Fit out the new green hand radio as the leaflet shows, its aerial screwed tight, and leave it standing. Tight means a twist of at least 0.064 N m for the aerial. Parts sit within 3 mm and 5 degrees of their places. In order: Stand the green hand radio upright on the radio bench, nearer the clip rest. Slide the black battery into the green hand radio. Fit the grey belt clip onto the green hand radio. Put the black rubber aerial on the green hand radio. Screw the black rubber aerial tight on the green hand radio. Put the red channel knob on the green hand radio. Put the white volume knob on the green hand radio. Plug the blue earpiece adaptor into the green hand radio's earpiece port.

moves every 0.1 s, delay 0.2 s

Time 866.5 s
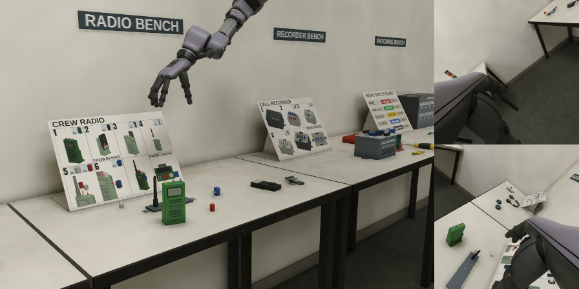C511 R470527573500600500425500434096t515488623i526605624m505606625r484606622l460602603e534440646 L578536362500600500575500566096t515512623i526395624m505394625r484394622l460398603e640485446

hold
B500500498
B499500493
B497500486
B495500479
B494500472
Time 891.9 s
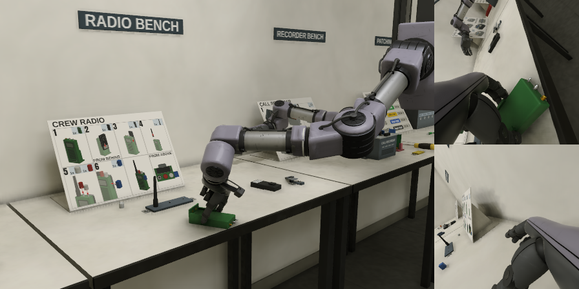C511 R536581676476550417404500528096t515488623i526605624m505606625r484606622l460602603e638552664 L498601524461591516462500408054t514487624i524419625m505418625r489460561l473462555e582539487

Lt504467492r500499497l500499498
hold
hold
Lr500499499l500499498
L500499499
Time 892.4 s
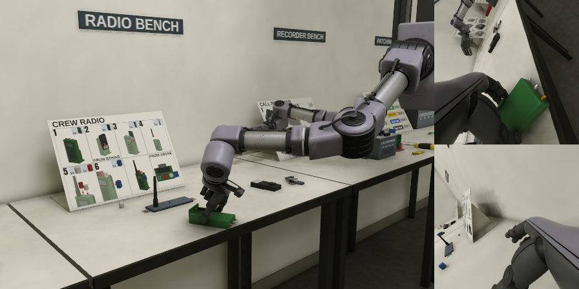C511 R536581676476550417404500528096t515488623i526605624m505606625r484606622l460602603e638552664 L498601524461591516462500408054t515487624i524418625m505418625r488459557l473461552e582539487

hold
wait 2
L500490501
L500480503501499499500
L501470513504496496500
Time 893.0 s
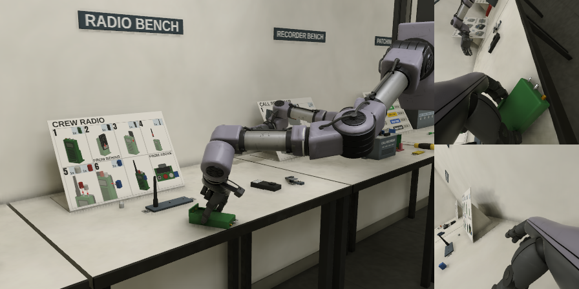C511 R537581676476550417404500528096t515488623i526605624m505606625r484606622l460602603e638552664 L498601524461591516462500408054t515487624i524418625m505418625r488458556l472461551e582538487

L503467526509492491500
L505469540513488485500
L506474548515485481500
L507478551516485479500
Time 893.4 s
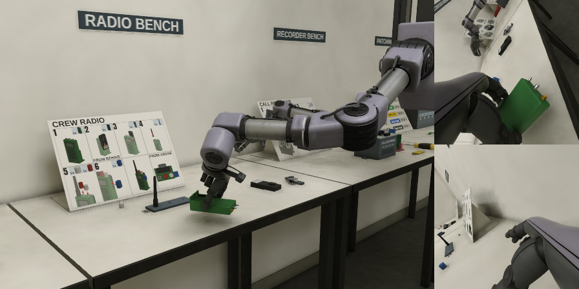C511 R536581676476550417404500528096t515488623i526605624m505606625r484606622l460602603e638552664 L499589531468592520470511405054t515487624i524419625m505418625r488458556l472461551e581533484

L508481552516485478500
L507484552515485477500
L507487552514486477500
L507490554513486476500
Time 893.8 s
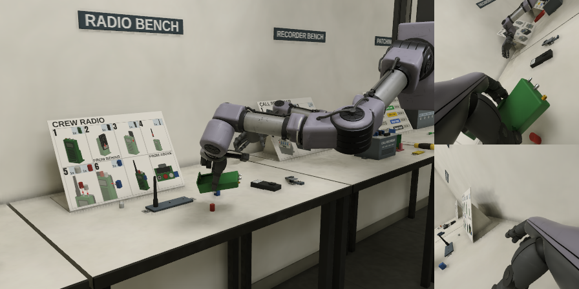C511 R536581676476550417404500528096t515488623i526605624m505606625r484606622l460602603e638552664 L503581553490593536498536407054t515487624i524419625m505418625r488458556l472461551e580539489

L506494554512486476500
L505498555511486476500
L505501556510486477500
L505504555509486479500
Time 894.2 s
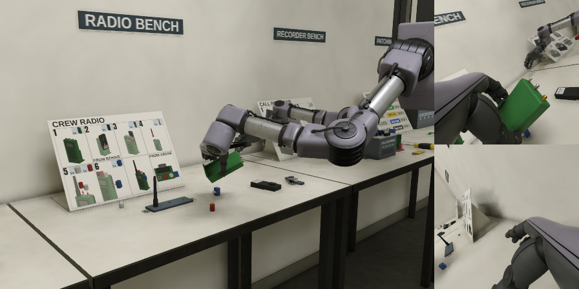C511 R536581676476550417404500528096t515488623i526605624m505606625r484606622l460602603e638552664 L506577576512584552531547417054t515487624i524419625m505419625r488458556l472461551e580550501

L506506555508487480500
L507508555507487480500
L508509555506487481500
L511510554506487482500
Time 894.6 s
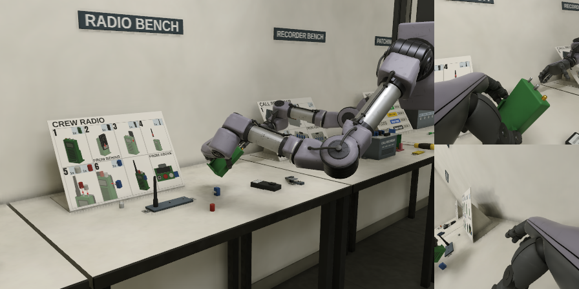C511 R537581676476550417404500528096t515488623i526605624m505606625r484606622l460602603e638552664 L509579599525571565559542431054t515487624i524419625m505419625r488458556l472461551e584562518

L513511553505487483500
L516511553505487483500
L519510553504487483500
L522509550504487484500
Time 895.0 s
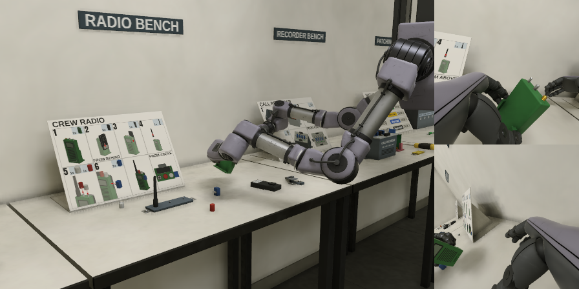C511 R536581676476550417404500528096t515488623i526605624m505606625r484606622l460602603e638552664 L514582622530558576580528447054t515487624i524419625m505419625r488458556l472461551e592572538

L526509550504487483500
L527508546503487484500
L526508540502488486500
L517511525502492491500
